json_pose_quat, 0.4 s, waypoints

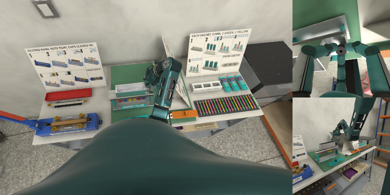R 503 -90 163, -3 10 -99, -71 -70 -5, 18, tips 0 -18 150, 15 9 150, -15 8 150. Base. Head -7 62. Camera 94 -8 823, 47 -6 -88, -12 -99 0
{"arm": {"position": [0.503, -0.090, 0.163], "rotation": [0.042, -0.921, 0.386, 0.031], "gripper": 0.018, "thumb": [0.000, -0.018, 0.150], "index": [0.015, 0.009, 0.150], "middle": [-0.015, 0.008, 0.150]}, "base": [0.000, 0.000, 0.000], "head": [-0.121, 1.082]}

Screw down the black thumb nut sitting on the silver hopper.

{"arm": {"position": [0.502, -0.089, 0.163], "rotation": [0.049, -0.792, 0.608, 0.020], "gripper": 0.002, "thumb": [0.000, -0.006, 0.144], "index": [-0.001, -0.001, 0.141], "middle": [0.002, -0.001, 0.140]}}
